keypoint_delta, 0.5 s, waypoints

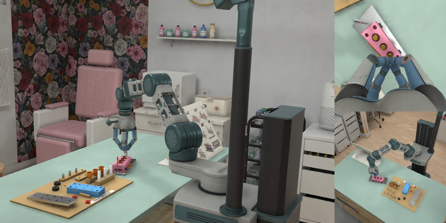R -190 580 1967, 0 100 0, 2 0 100, 4, tips 0 -11 157, 10 0 157, 0 12 157, -13 0 157. Base. Camera 1522, 1 20 98, 100 -3 0

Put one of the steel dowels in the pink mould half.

R519517514499500506499500497t500509495i486500492m499484491r515500491 B500500500
